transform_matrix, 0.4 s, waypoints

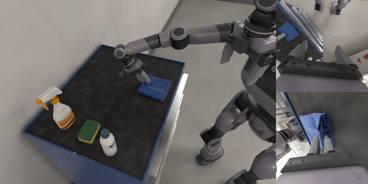R 463 -415 897, -46 48 -75, 46 -59 -67, 19. L 338 -49 1228, 0 0 -100, 0 100 0, 94. Camera 756 213 1595, -24 -62 -75, -92 39 -3
right matrix: 0.758 0.463 -0.458 0.463 0.650 -0.586 0.484 -0.415 -0.044 -0.665 -0.745 0.897; gripper: 0.019
left matrix: -1.000 -0.002 0.000 0.338 -0.002 1.000 -0.001 -0.049 0.000 -0.001 -1.000 1.228; gripper: 0.094

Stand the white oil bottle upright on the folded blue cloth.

right matrix: 0.828 0.535 -0.169 0.496 0.560 -0.803 0.203 -0.418 -0.027 -0.263 -0.965 0.956
